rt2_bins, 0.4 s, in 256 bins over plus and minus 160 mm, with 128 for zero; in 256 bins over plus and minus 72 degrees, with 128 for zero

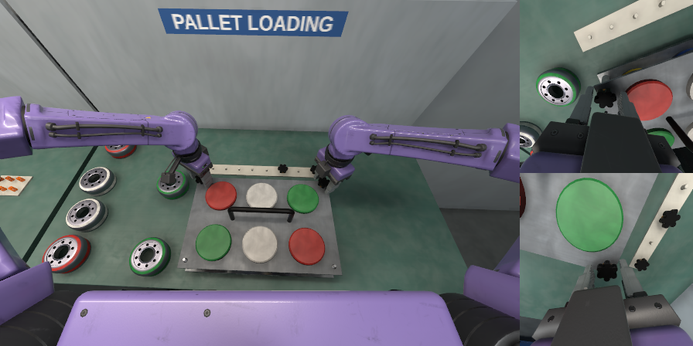R 432 -199 107, 0 0 -100, 89 45 0, 48. L 448 184 107, 0 0 -100, -56 -83 0, 47. Base. Head 0 57. Camera 120 0 646, 54 0 -84, 0 -100 0

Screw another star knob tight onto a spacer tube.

0 128 127 128 128 128 207 126 127 128 128 128 128 207 128 128 128 128 128 128
